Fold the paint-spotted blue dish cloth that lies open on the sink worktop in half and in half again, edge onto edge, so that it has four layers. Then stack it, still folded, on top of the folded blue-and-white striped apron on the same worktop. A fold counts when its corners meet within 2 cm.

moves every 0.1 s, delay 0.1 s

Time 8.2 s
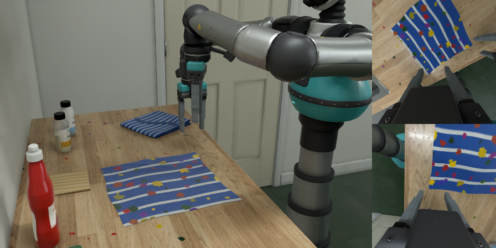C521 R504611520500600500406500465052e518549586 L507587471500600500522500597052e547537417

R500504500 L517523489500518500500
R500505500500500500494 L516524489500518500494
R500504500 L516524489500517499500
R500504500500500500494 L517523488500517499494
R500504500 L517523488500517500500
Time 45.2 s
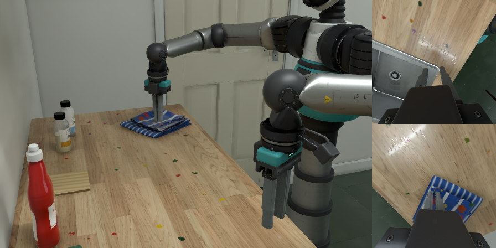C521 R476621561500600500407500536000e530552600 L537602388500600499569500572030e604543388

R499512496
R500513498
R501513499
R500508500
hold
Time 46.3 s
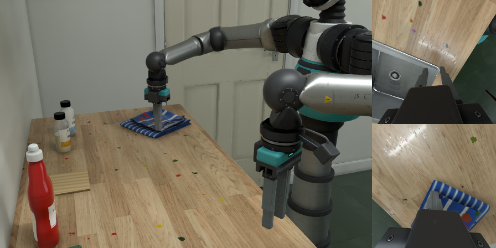C521 R475627560501600499407501536000e529554599 L537602388500600499569500572030e604543388

R500504500
hold
hold
R500491500501500500500
R500480500
R499475500500500501500
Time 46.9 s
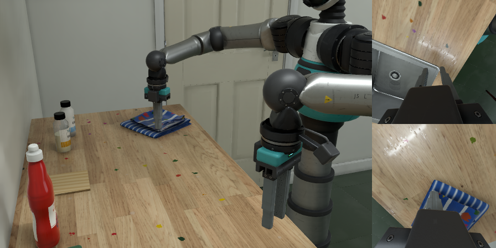C521 R475623560501600500407501536000e529553599 L537602389500600499569500572030e604543388

R500479500
R500488500
hold
hold
hold
R507487498500500500514
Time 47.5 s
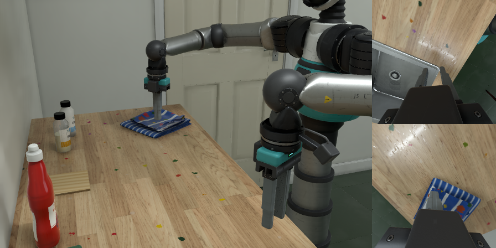C521 R475617560500600500407500536000e530552600 L537602388500600499569500572030e604543388

R515474495500500500526
R523468493
R528469491500500500527
R533472489
R537474487500500499522
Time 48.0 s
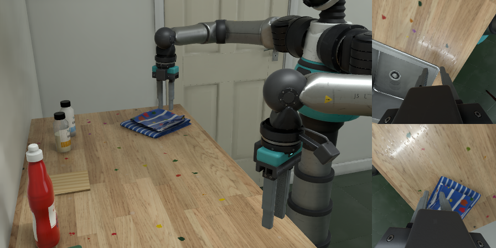C521 R486603556499600500407499536035e534547605 L537602388500600499569500572030e604543388

R539476486
R538477487500500499511
R532482489
R523487492
R512493496
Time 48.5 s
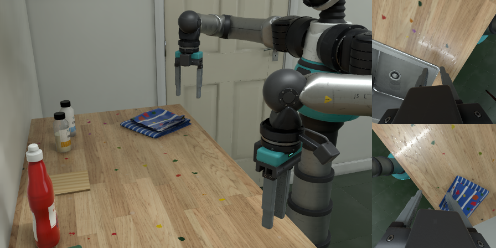C521 R504592549499600501407499536059e537544607 L537602388500600500569500572030e604543388

hold
hold
hold
hold
hold
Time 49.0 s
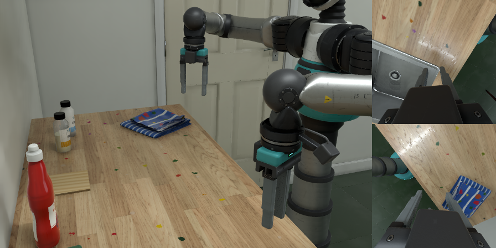C521 R506591549500600500407500536059e537544607 L537602388500600499570500572030e604543388

hold
hold
hold
hold
hold
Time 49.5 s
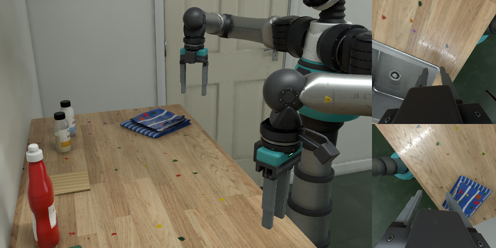C521 R506591548500600500407500536059e537544607 L537602388500600499569500572030e604543388

hold
hold
hold
hold
hold
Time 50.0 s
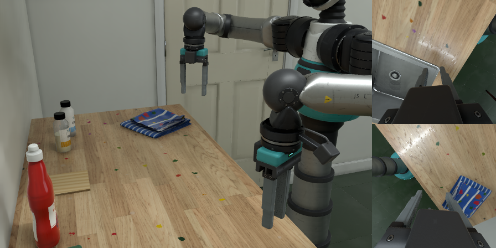C521 R506591548500600500407500536059e537544607 L537602388500600499569500572030e604543388

done
